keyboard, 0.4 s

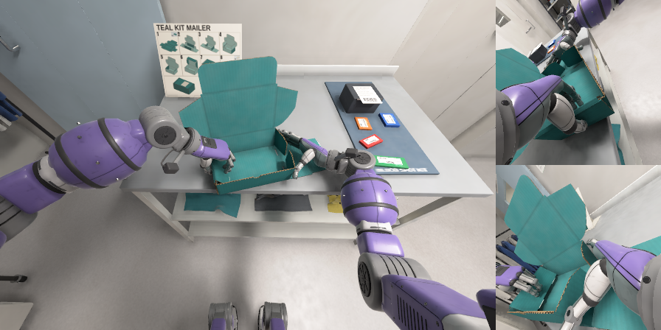R 110 457 361, -95 26 -20, -20 1 98, 96, tips 15 -37 106, 27 144 96, 4 153 102, -17 145 97. L -90 455 307, -7 100 5, -95 -5 -32, 29, tips 14 -25 124, 24 -68 125, 6 -69 125, -10 -42 58. Base. Head 0 54. Camera 1326, 0 81 58, 100 0 0

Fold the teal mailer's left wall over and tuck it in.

R> d1 w4 q1 L> x2 thumb 0 4 1 index 0 -3 0 middle 1 -1 0 ring 0 1 3
